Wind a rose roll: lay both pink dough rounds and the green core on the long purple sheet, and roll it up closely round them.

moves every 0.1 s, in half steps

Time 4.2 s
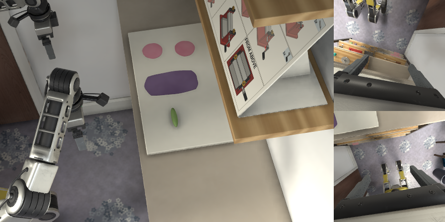C556 R431791440500600500523500403110e410770379 L395805532500600500477500597110e327772536

hold
B504500500
B513500500
B526500500
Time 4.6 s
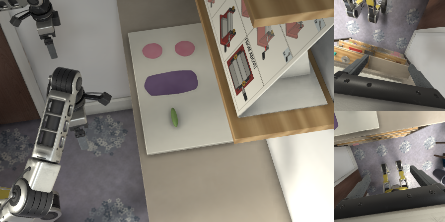C556 R433791441500600500523500403110e412770380 L398804532500600500477500597110e329772536

B539500500
B550500500
B558500500
B563500500
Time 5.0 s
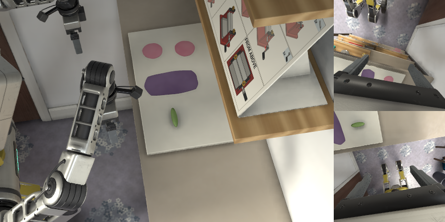C556 R455791446500600500523500403110e431770385 L420805537500600500477500597110e348772541

B565500500
B564500500
B559500500
B552500500
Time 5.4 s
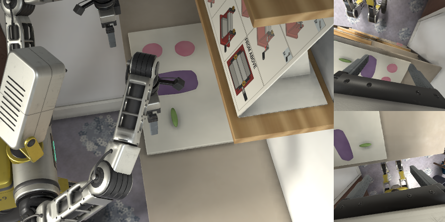C556 R481791452500600500523500403110e457770391 L446805544500600500477500597110e374772547

B542500500
B531500500
B518500500
hold
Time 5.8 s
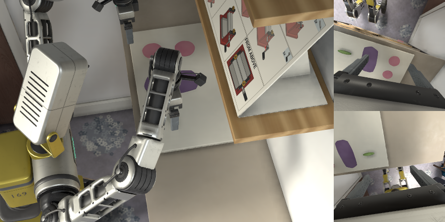C556 R493792455500600500523500403110e471770394 L457805546500600500477500597110e388772550

hold
hold
hold
hold
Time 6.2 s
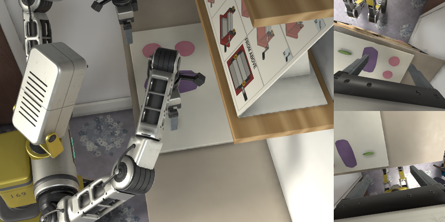C556 R492791455500600500523500403110e471770394 L457805546500600500477500597110e388772550

hold
R495504485e497494480 L506510507500516500494
R492508471e491488460 L510522512500530500487
R489510466e488484453 L513530516500536500500
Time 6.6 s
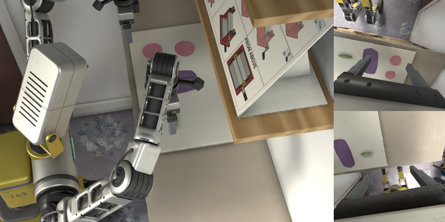C556 R491793451500600500523500403110e470769390 L458808548500600500490500600097e389774552

R489510466e485484456 L513530516500536500494
R487508465e482484457 L515530516500538500500
R487508465e482486457 L514528514500538500494
R489510466 L514528514500536500500
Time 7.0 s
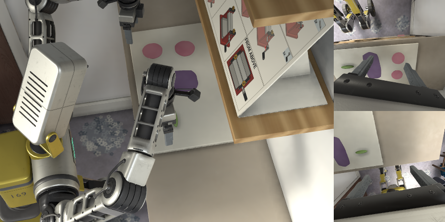C556 R488795444500600500523500403110e467765381 L461814551500600500518500598085e391778555

R491512467 L516528514500536500493
R490512469 L517526517501536498500
R489510468 L515526516501536498494
R489510468 L513528516500536500500
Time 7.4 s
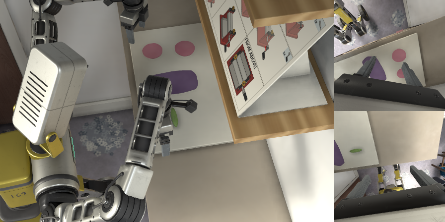C556 R486797437500600500523500403110e466766373 L464820555500600500544500590072e394781557

R489510466 L513528516500536500494
R491510467e490504464 L514528514500536500500
R491508467 L514528514500536500493
R491510467 L514528514500538500500
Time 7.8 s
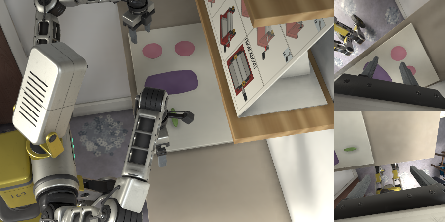C556 R484799430500600500523500403110e465767365 L467826558500600500566501575059e396784558

R492510465 L514530514501538498494
R490510464 L514530514503536499500
R489508466 L516528514500536500494
R489508466 L517528517500536500500
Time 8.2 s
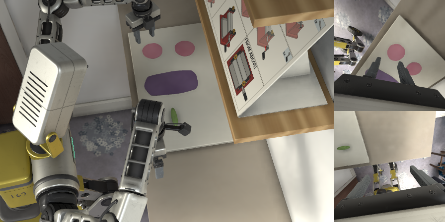C556 R482801422500600500523500403110e464770357 L471832561500600500584500554047e399786560

R487510467 L515528516500536500493
R487510467 L516528514500536500500
R489510466e487510467 L516528514500536500494
R491510467 L516528514501536498500
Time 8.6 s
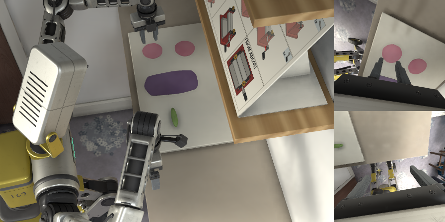C556 R479803415500600500523500403110e462773350 L474838564500600500595500530034e402788560

R490510469 L514524514501534498500
R494506481 L507516509500522500500
R498502493
hold
hold
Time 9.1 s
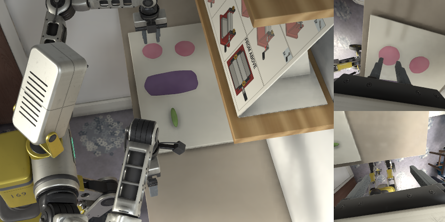C556 R478804412500600500523500403110e460774346 L475841565500600500599500517034e403790561

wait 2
L500502500
L500506500
L500512500
L501512498
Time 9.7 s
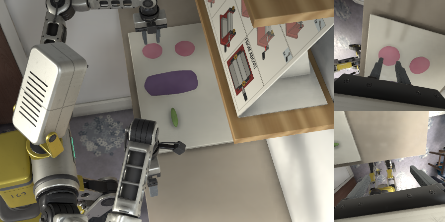C556 R478804412500600500523500403110e460774346 L475842565500600500599500517034e403790561

L501512498
L500512500
L500512500
L500512500
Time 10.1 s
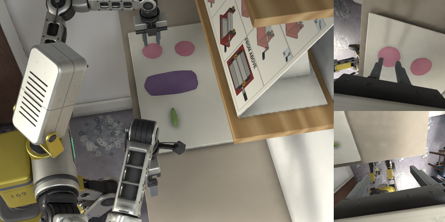C556 R478804412500600500523500403110e460774346 L476844565500600500599500517034e403791561

L500512500
L500512500
L500512500
L500510500
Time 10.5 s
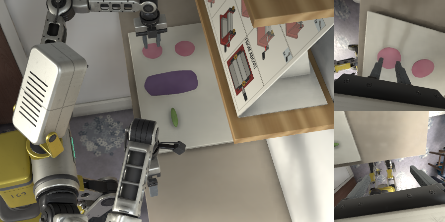C556 R478804412500600500523500403110e460774346 L475847565500600500599500517034e403792562

L498510499
L500512500
L500512500
L503512499
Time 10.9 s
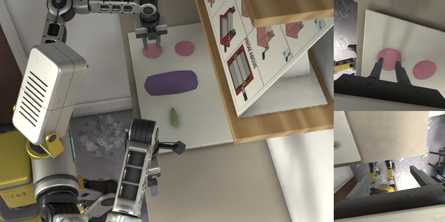C556 R478804412500600500523500403110e460774346 L475849565500600500599500517034e403792562

L503510499
L502508501
L500506500
L498506499
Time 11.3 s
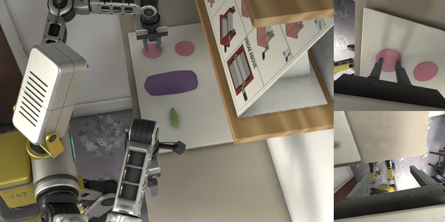C556 R478804412500600500523500403110e460774346 L476851565500600500599500517034e404793562

L498506499
L500506500
L500506500
L500506500
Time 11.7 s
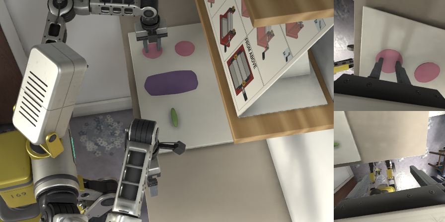C556 R478804412500600500523500403110e460774346 L476853565500600500599500517034e404793562

L499506502
L500506500
L500500500
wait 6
L498502499
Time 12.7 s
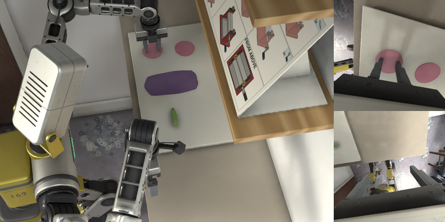C556 R478804412500600500523500403110e460774346 L476853565500600500599500517034e403793562

L498504499
L499506502
L499506502500502500497
hold
hold
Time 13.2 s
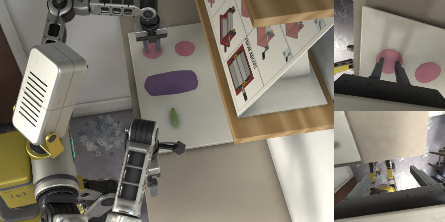C556 R478804412500600500523500403110e460774346 L475853565500600500599500516031e403794562

L500506500500500500497
hold
hold
L500504500500500500497
